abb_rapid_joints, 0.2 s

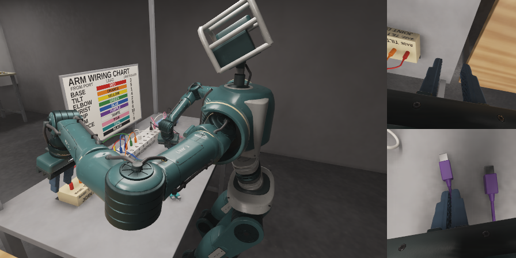R joints 86 35 -116 110 64 -92 -22, 407 -231 16, 12 -48 -87, -97 -23 0, 3. L joints 121 83 -114 112 87 -78 29, 446 410 213, 34 0 -94, 0 100 0, 30. Torso joints 402. Base. Camera -63 753 598, 30 -87 -39, -94 -33 3
T_ROB_R: MoveAbsJ [85.6,34.8,-115.9,109.9,64.0,-92.4,-22.0], vmax, fine, tool0;
T_ROB_R: g_MoveTo 3.2;
T_ROB_L: MoveAbsJ [121.0,82.9,-113.8,111.6,86.7,-77.6,28.8], vmax, fine, tool0;
T_ROB_L: g_MoveTo 29.6;
Set_torso [402.3];
Set_base [0.0,0.0,0.0];

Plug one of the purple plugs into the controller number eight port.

T_ROB_R: MoveAbsJ [85.7,34.9,-116.0,110.2,63.8,-92.3,-22.3], vmax, fine, tool0;
T_ROB_R: g_MoveTo 30.2;
Set_base [0.0,-0.1,0.0];
